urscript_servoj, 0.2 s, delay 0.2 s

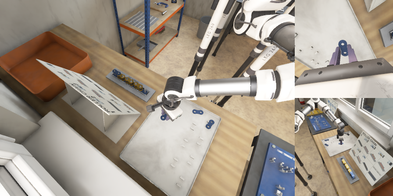R joints -40 108 111 116 82 62 -50, 665 -102 877, 0 -2 -100, -35 -93 2, 22. Torso joints 680. Base. Camera 928 -23 1473, -42 -30 -86, -58 81 0
servoj([-0.6963, 1.8778, 1.9450, 2.0264, 1.4275, 1.0907, -0.8728])
rq_move(203)
set_torso([0.680])
set_base([0.000, 0.000, 0.0000])

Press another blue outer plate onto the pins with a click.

servoj([-0.5025, 1.8266, 1.9132, 1.9790, 1.4190, 1.1254, -0.7006])
rq_move(254)
set_base([0.000, 0.000, 0.0003])
